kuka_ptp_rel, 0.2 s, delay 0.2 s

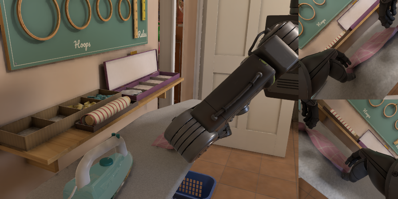R joints 37 46 -99 127 -31 -78 96, 380 -96 906, 41 6 -91, 90 13 41, 26, tips 13 19 105, 18 58 105, 3 58 105, -11 59 102, -23 61 92. L joints 41 44 -102 125 -31 -77 98, 387 85 904, 41 -7 -91, -89 16 -42, 26, tips 12 -20 105, 18 -59 105, 3 -59 105, -11 -59 102, -24 -61 92. Torso joints 835. Base. Camera 37 911 1366, 48 -82 -30, -87 -50 0

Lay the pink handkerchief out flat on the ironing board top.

R: PTP_REL {A1 1.78, A2 0.39, A3 2.90, A4 1.42, A5 7.66, A6 0.10, A7 -3.30}
R: GRIP(26.6)
L: PTP_REL {A1 2.06, A2 0.48, A3 2.80, A4 1.80, A5 8.20, A6 -0.09, A7 -3.63}
